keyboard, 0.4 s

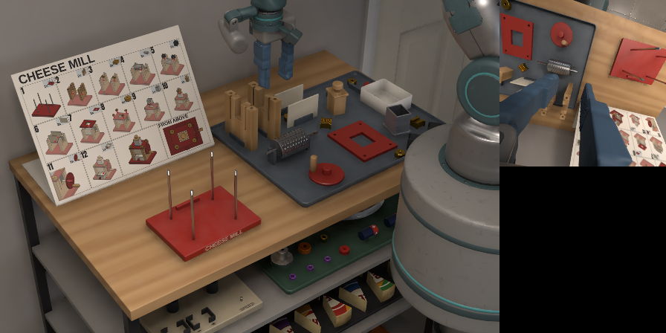R 42 916 1570, 0 100 0, -83 0 -56, 41. Base. Camera 1165, 0 59 81, 100 -1 0

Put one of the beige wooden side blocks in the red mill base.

> a10 f14 w21 x5
